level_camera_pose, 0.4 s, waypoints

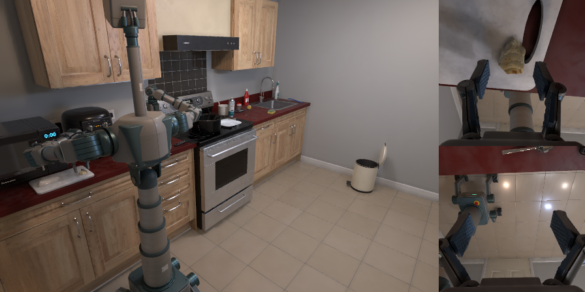R -450 486 1719, 0 100 0, 68 0 74, 96. L -840 688 1406, 0 100 -1, 63 1 78, 58. Base. Camera 1649, 0 36 93, 100 0 0
R387622680500600500568500574096 L290672602500600499563501578058 B500500500

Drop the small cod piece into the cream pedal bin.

L289677602499600500563501578059
